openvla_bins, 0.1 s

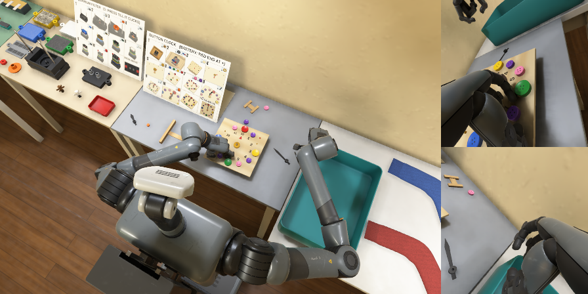R 361 -4 1261, 3 45 89, 26 -87 42, 18, tips 17 23 107, 26 70 109, 6 43 75, -13 40 67. L 0 40 1370, 4 45 89, -100 9 0, 22, tips 17 -19 108, 26 -71 109, 6 -44 73, -13 -40 65. Base. Camera 1283, -4 -45 -89

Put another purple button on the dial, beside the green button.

128 128 128 128 128 128 47 128 128 128 128 128 128 128 128 128 128 128 128 128 126 124 128 128 128 49 128 127 128 128 129 128 128 128 128 128 128 128 128 128 128
